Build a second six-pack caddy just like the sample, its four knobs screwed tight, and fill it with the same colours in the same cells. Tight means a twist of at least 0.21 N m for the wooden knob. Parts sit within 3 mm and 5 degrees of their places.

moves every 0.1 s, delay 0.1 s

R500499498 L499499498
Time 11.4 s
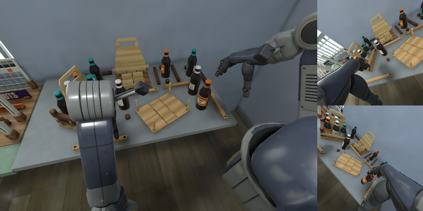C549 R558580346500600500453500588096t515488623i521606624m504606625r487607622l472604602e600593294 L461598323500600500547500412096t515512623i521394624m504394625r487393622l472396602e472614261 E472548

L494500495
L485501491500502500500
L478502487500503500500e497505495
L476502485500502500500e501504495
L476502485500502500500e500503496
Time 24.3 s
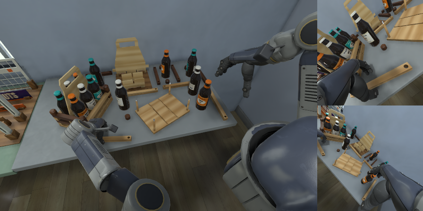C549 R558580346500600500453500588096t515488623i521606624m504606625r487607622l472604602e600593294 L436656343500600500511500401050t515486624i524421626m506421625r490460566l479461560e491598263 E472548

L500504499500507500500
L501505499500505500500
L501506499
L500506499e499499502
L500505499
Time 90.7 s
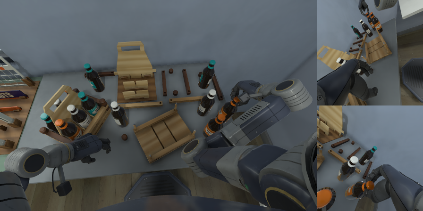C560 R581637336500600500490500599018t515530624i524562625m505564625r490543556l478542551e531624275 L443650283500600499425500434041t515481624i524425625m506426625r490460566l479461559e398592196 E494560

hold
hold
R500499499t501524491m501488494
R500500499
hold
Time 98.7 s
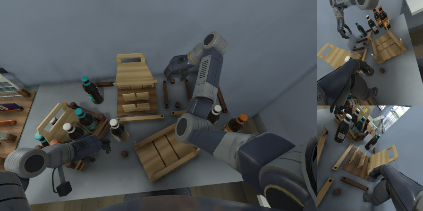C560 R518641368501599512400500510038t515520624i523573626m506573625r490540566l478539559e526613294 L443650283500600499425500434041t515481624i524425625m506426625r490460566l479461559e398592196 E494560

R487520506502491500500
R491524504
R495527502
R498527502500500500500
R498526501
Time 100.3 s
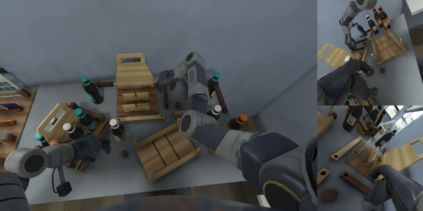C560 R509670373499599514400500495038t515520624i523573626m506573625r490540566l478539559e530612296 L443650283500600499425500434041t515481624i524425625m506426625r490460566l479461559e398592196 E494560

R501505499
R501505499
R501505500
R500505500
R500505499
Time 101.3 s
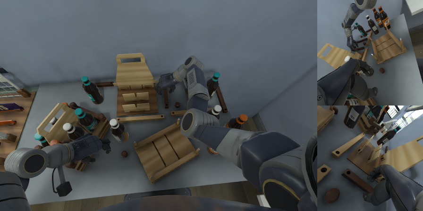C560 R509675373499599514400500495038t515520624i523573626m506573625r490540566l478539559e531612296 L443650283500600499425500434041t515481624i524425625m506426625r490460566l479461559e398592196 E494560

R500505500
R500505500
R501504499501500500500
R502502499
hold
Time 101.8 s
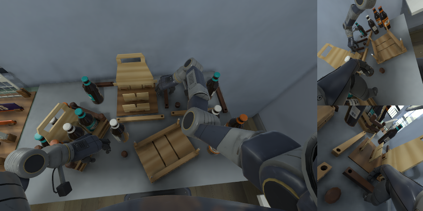C560 R509679373500599514400500495038t515520624i523573626m506573625r490540566l478539559e532612297 L443650283500600499425500434041t515481624i524425625m506426625r490460566l479461559e398592196 E494560

hold
hold
Rt500505500i500494500m500495500
hold
Rt500505500i500494500m500495500
Rt500504500i500494500m500495500
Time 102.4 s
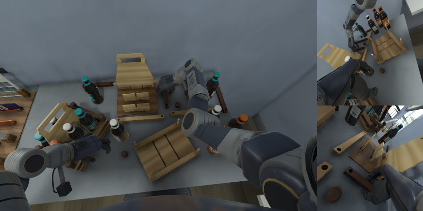C560 R509679373499599514400500495029t515524624i523568626m506569625r490540566l478539559e532612297 L443650283500600499425500434041t515481624i524425625m506426625r490460566l479461559e398592196 E494560

Rt500504500i500494500m500495500
Rt500504500i500494500m500495500
Rt500504500i500494500m500495500
Rt500504500i500498500m500495500
Rt500499500i500499499m500495500
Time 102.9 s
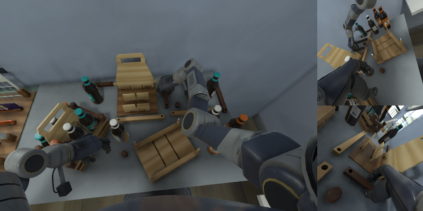C560 R509679373499599514400500495017t515528625i524561626m507561626r490540566l478539559e532612297 L443650283500600499425500434041t515481624i524425625m506426625r490460566l479461559e398592196 E494560

Rt500504499i500495499m500499499
Rt501510497i499493498m500497498r500500498l501500499
Rt502517495i499491497m499495497r500500497l501500497
Rt502517495
Rm499494497r500500497l501500497
Rr500500497l501500497
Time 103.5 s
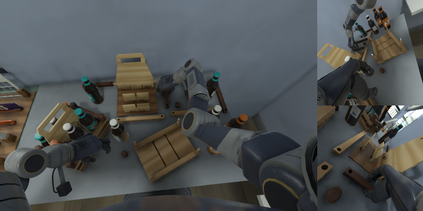C560 R509679373499599514400500495015t515529624i524559626m506560625r490540562l479539556e532612297 L443650283500600499425500434041t515481624i524425625m506426625r490460566l479461559e398592196 E494560

R500494499
R500485499m500494498r500500497l500500498e494499500
R501478500
R500476499r500501497l500501498
R501477498
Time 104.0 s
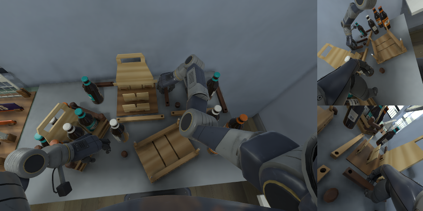C560 R509672373499599515400500495015t515529624i524559626m506560625r490540559l479539553e530612296 L443650283500600499425500434041t515481624i524425625m506426625r490460566l479461559e398592196 E494560

R501477497
R500477494i498491497r500501499l500501499
R500478491500499500500
R500479486499498500500
R499480482499497501500t502515496r499501499l500501499
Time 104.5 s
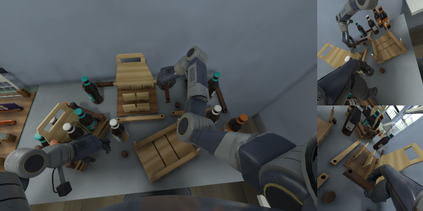C560 R509659369499599514400500494015t515529624i524559626m506560625r490541557l479541551e527614293 L443650283500600499425500434041t515481624i524425625m506426625r490460566l479461559e398592196 E494560

R499480478500497501500
R499481476500497500500
R498481474499497500500
R497481474499497500500e494506487
R497482473499497500500e494506486
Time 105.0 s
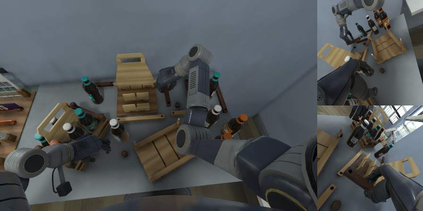C560 R507648357498599514401500488015t515529624i524559626m506560625r490542556l478542551e525618285 L443650283500600499425500434041t515481624i524425625m506426625r490460566l479461559e398592196 E494560

R496485472499496500500
R495491470500495500500
R493496467500495500500
R491498465499494500500
R490499465499494500500
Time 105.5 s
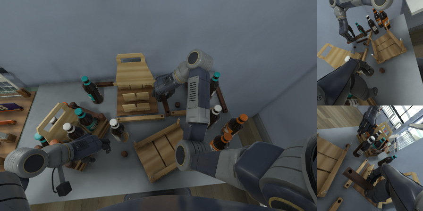C560 R504643342497599514402500481015t515529624i524559626m506560625r490542556l478542551e526622276 L443650283500600499425500434041t515481624i524425625m506426625r490460566l479461559e398592196 E494560

R490500465500494500500
R490500466500494501500
R491499466500494501500
R492499466499494500500
R492500466499494500500
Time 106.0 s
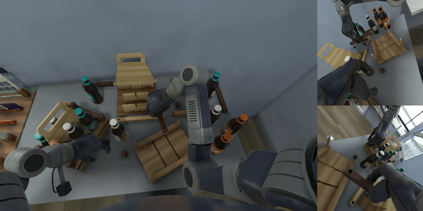C560 R497643321496599513405500468015t515529624i524559626m506560625r490542556l478542551e533628261 L443650283500600499425500434041t515481624i524425625m506426625r490460566l479461559e398592196 E494560

R492501466500495500500
R492500467500495500500
R492499469500495501500
R492499471500495501500
R492499471499495500500
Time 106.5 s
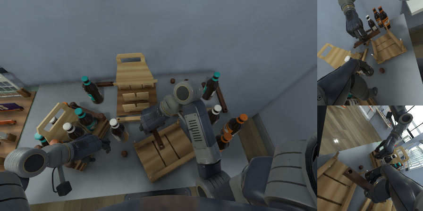C560 R492643304494599513409500459015t515529624i524559626m506560625r490542556l478542551e543630252 L443650284500600499425500434041t515481624i524425625m506426625r490460566l479461559e398592196 E494560

R492499472499495500500
R493500474500496500500
R494502476500496501500
R494504477500496501500
R493507479
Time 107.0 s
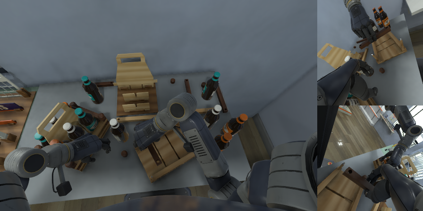C560 R488644290493599512412500452015t515529624i524559626m506560625r490542556l478542551e552630248 L443650284500600499425500434041t515481624i524425625m506426625r490460566l479461559e398592196 E494560

R493509481
R493511482
R492512483
R494509487
R498504494
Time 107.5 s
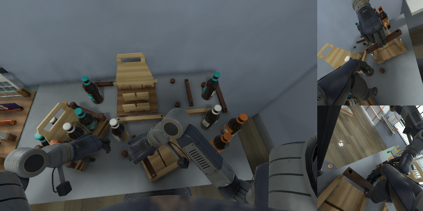C560 R483650281493599512412500452015t515529624i524559626m506560625r490542556l478542551e560630245 L443650284500600499425500434041t515481624i524425625m506426625r490460566l479461559e398592196 E494560

hold
hold
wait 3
R501500501
hold
hold
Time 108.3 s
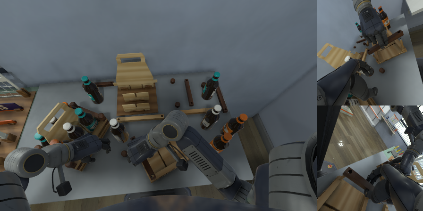C560 R483650281493599512412500452015t515529624i524559626m506560625r490542556l478542551e561630245 L443650284500600499425500434041t515481624i524425625m506426625r490460566l479461559e398592196 E494560

hold
R500501499
R500503499500501500500
R500504499501502500500
R499503500501502500500
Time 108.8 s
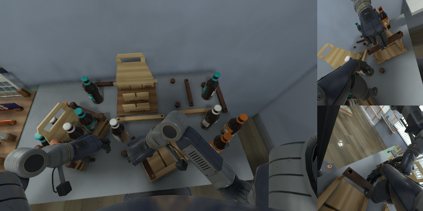C560 R483651282493599513412500453015t515529624i524559626m506560625r490542556l478542551e561629245 L443650284500600499425500434041t515481624i524425625m506426625r490460566l479461559e398592196 E494560

R499501500
R500500499
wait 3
R501500499
R501501499500500499500
R501502499
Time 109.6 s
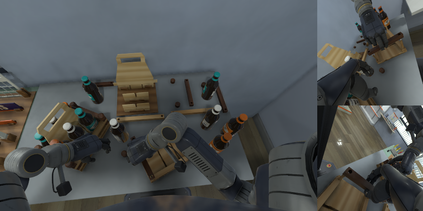C560 R483652282493599513411500454015t515529624i524559626m506560625r490542556l478542551e562629245 L443650284500600499425500434041t515481624i524425625m506426625r490460566l479461559e398592196 E494560

R501502500
R501502500
R501502499
R500502499
R500502499
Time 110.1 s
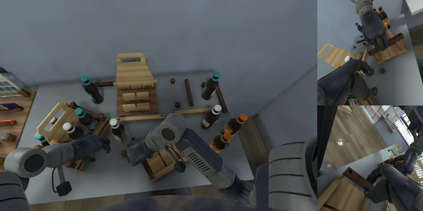C560 R483653282494599513411501454015t515529624i524559626m506560625r490542556l478542551e562629245 L443650284500600499425500434041t515481624i524425625m506426625r490460566l479461559e398592196 E494560

R501502500
R501503500
R501504500
R501505499e506499502
R501505499
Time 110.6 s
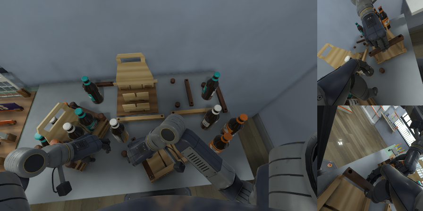C560 R483656282494599513411501454015t515529624i524559626m506560625r490542556l478542551e563629245 L443650284500600499425500434041t515481624i524425625m506426625r490460566l479461559e398592196 E494560

R501505499
R501505500
R501505500
R501506499
R501506499
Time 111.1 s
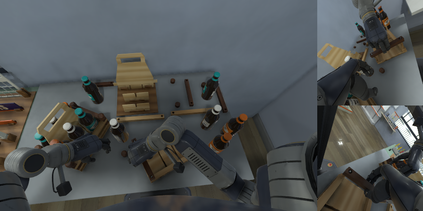C560 R483658282494599513411501454015t515529624i524559626m506560625r490542556l478542551e564629245 L443650284500600499425500434041t515481624i524425625m506426625r490460566l479461559e398592196 E494560

R500506499
R500505500
R501505500t503516496m500493497r500501500
R501505500
R501505499
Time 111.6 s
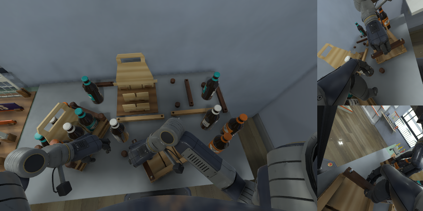C560 R483662282494599513411501454015t515529624i524559626m507560625r490543556l478542551e566629245 L443650284500600499425500434041t515481624i524425625m506426625r490460566l479461559e398592196 E494560

R501505499
R501505499
R501505499
R501505499
R500505500
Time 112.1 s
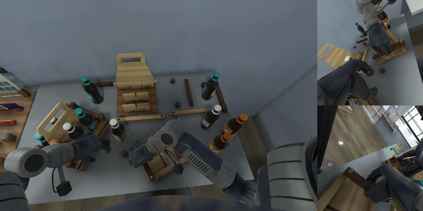C560 R483665282494599513411501454015t515529625i524559626m507560625r490543556l478542551e566628245 L443650284500600499425500434041t515481624i524425625m506426625r490460566l479461559e398592196 E494560

R500505500
R500505500
R501506499
R501506499
R501505499
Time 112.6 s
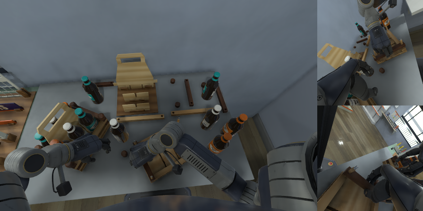C560 R483668282494599513411501454015t515529625i524559626m507560625r490543556l478542551e567628245 L443650284500600499425500434041t515481624i524425625m506426625r490460566l479461559e398592196 E494560

R501505499
R501505500
R501506500
R501505499
R501500499
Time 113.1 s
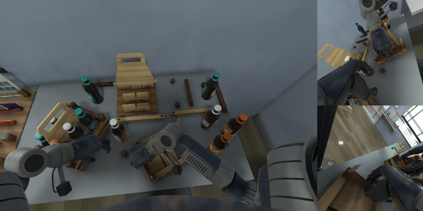C560 R483671282494599513411501454015t515529625i524559626m507559625r490543556l478542551e567628245 L443650284500600499425500434041t515481624i524425625m506426625r490460566l479461559e398592196 E494560

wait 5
Rt501515496i498493498m499495498
Rt500507498i499497499m500498499
Rt500499500i501500500m500501500
Rt500498500i501502500m500502500
Rt500497500i500503500m500503500
Rt500496500i499504500m500504500
Rt500492500i500511500m500510500r500498502l500499501
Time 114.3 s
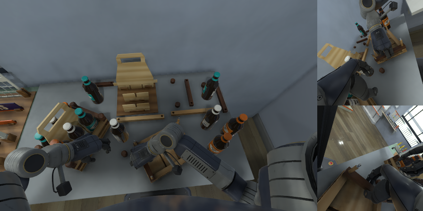C560 R483671282494599513411501454022t515526625i524563626m507563625r490543556l478542551e568628245 L443650284500600499425500434041t515481624i524425625m506426625r490460566l479461559e398592196 E494560

Rt500494500i500511500m500510500r500499504l501498505
Rr500497505l500499504
Rr500499506l500499503
Rl501498503
Rr500501503l501498503
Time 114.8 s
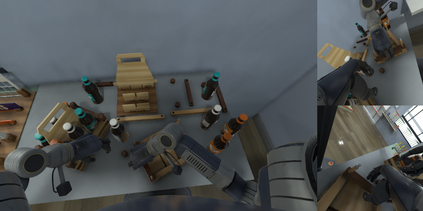C560 R483671282494599513411501454039t515520625i524574626m507573625r490540563l478540555e568628245 L443650284500600499425500434041t515481624i524425625m506426625r490460566l479461559e398592196 E494560

Rt500501500r500500502
R501492500r500500502l500500502
R501481499
R500473499l500501501
R500469500l500501501
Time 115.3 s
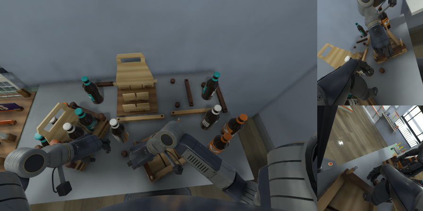C560 R483664282494599513411501454038t515521625i524574626m507573625r490540566l479538559e566629245 L443650284500600499425500434041t515481624i524425625m506426625r490460566l479461559e398592196 E494560

R501467502500501500500
R503466503500502500500
R506469506499506500500
R508473509498511499500
R509478511497512499500
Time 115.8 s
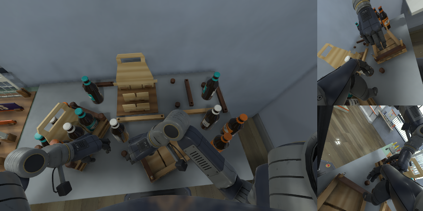C560 R484648284495599513408500460038t515521625i524574626m507573625r490540566l479539560e561630246 L443650284500600499425500434041t515481624i524425625m506426625r490460566l479461559e398592196 E494560

R509482511498511499500
R507488508499508500500
hold
hold
hold
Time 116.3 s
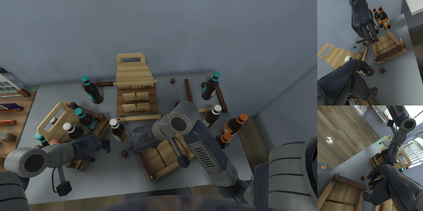C560 R487641288497599511404500473038t515521625i524574626m507573625r490540566l479539560e558630246 L443650284500600499425500434041t515481624i524425625m506426625r490460566l479461559e398592196 E494560

hold
hold
R500500499
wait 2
R503499504499504500500
R505498509499509500500
R507497511499511500500
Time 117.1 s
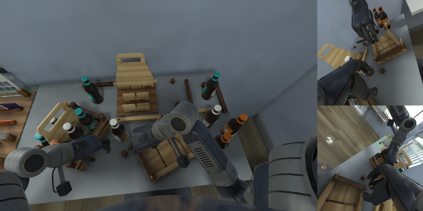C560 R487641288497599510403500475038t515521625i524574626m507573625r490540566l479539560e557630246 L443650284500600499425500434041t515481624i524425625m506426625r490460566l479461559e398592196 E494560

R507497512499511500500
R506497512499511501500
R505497511499511501500
R506498511499512500500
R507498511499512500500
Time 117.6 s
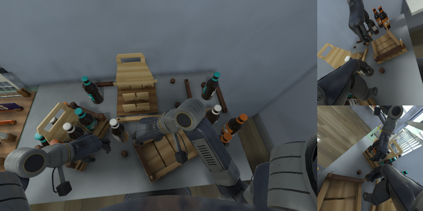C560 R491640296499600508400499498038t515521625i524574626m507573625r490540566l479539560e557630245 L443650284500600499425500434041t515481624i524425625m506426625r490460566l479461559e398592196 E494560

R507498511498512500500
R507498512498512500500
R506498512499512500500
R506497512499512501500
R507496513499513501500
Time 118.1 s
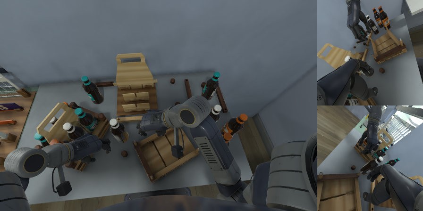C560 R494639302500600505402499521038t515521625i524574626m507573625r490540566l479539560e556630245 L443650284500600499425500434041t515481624i524425625m506426625r490460566l479461559e398592196 E494560

R507496514499513500500
R507497514499513500500
R507498513499514500500
R508499514498514500500
R509498515498514501500
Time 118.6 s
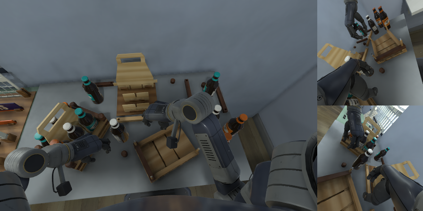C560 R497637310501600502411499546038t515521625i524574626m507573625r490540566l479539560e553630246 L443650284500600499425500434041t515481624i524425625m506426625r490460566l479461559e398592196 E494560

R509498515499515501500
R509498515499515500500
R510498514499515500500
R510499514500516500500
R510499515501516500500
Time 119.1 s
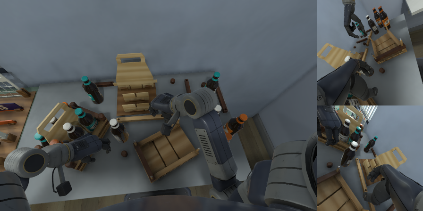C560 R502637318500600499428500569038t515521625i524574626m507573625r490540566l479539560e551630248 L443650284500600499425500434041t515481624i524425625m506426625r490460566l479461559e398592196 E494560

R509499515501516500500
R509500515500517500500
R510500515500517500500
R510499515500517500500
R510499515500518500500
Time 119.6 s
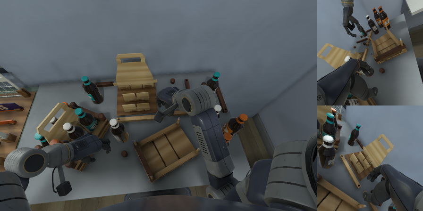C560 R507637326499600499450500587038t515521625i524574626m507573625r490540566l479539560e549631249 L443650284500600499425500434041t515481624i524425625m506426625r490460566l479461559e398592196 E494560

R511499515501518499500
R511499516501517499500
R511498516500518500500e484499506
R512498516500518500500e482498506
R511499516500518500500
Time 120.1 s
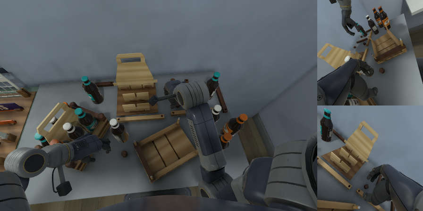C560 R513636336499600500486500599038t515521625i524574626m507573625r490540566l479539560e540630253 L443650284500600499425500434041t515481624i524425625m506426625r490460566l479461559e398592196 E494560

R511500516500518500500
R512500515501518500500
R513500515501518499500
R512500515500518499500
R511500515500518500500
